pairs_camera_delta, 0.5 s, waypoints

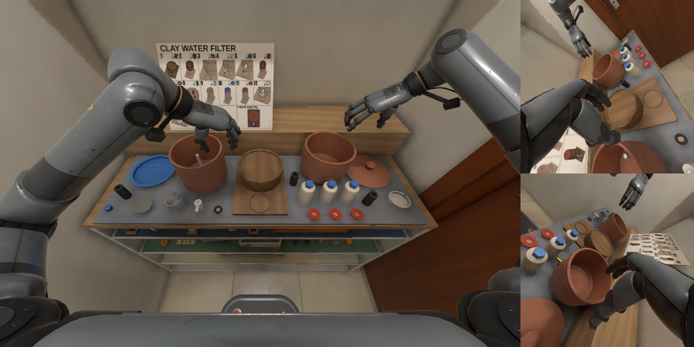R 346 -160 572, 0 42 91, -100 2 -2, 87, tips 17 -4 124, 28 98 125, 6 100 125, -17 99 121. L -111 -75 469, -7 47 88, -95 24 -21, 51, tips 17 -13 124, 27 -80 125, 6 -80 125, -16 -81 121. Base. Head 0 50. Camera 579, 0 -64 -77

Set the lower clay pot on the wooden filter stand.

R: position x=-1 y=+2 z=+3 rotation rx=+0.0 ry=-0.1 rz=+0.0 grip=-16 thumb thumb_x=+0 thumb_y=+8 thumb_z=+0 index index_x=+0 index_y=-9 index_z=+0 middle middle_x=+0 middle_y=-9 middle_z=+0 ring ring_x=+0 ring_y=-10 ring_z=+0 | L: position x=+100 y=-26 z=+39 rotation rx=+1.1 ry=+4.5 rz=+5.2 grip=-3 thumb thumb_x=+0 thumb_y=-3 thumb_z=+0 index index_x=+0 index_y=+2 index_z=+0 middle middle_x=+0 middle_y=+0 middle_z=+0 ring ring_x=+0 ring_y=+1 ring_z=+0 | base forward=+0 left=+0 turn_left=+0.0 | head pan=+0.2 tilt=+0.0
